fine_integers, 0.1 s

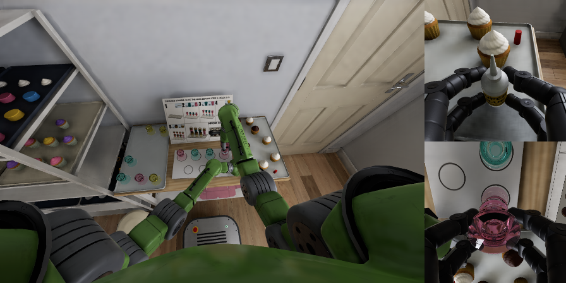R 518 -123 140, 0 -3 -100, 100 -1 0, 30, tips 19 -25 145, 18 21 146, -18 18 146, -18 -20 146. L 408 -261 44, 12 -88 -46, -99 -11 -4, 15, tips 19 15 146, 18 -16 146, -18 -18 147, -18 20 146. Base. Camera 104 -7 824, 54 -5 -84, -9 -100 0
51755,-12281,13961,22120,22008,-237,2990,1852,-2489,14532,1842,2101,14573,-1842,1802,14619,-1842,-2028,14572,40821,-26110,4429,16478,-15075,10441,1542,1885,1495,14571,1842,-1647,14582,-1842,-1799,14652,-1842,1987,14562,0,0,0

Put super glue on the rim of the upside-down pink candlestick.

51746,-12286,14013,22118,22007,-237,1490,1839,-1205,14068,2242,2,13773,-1442,0,13814,-1642,-532,14171,40867,-26201,4201,17389,-15074,10488,1459,1785,1495,14571,1842,-1447,14582,-2042,-1304,14458,-1842,1687,14562,0,-1,0
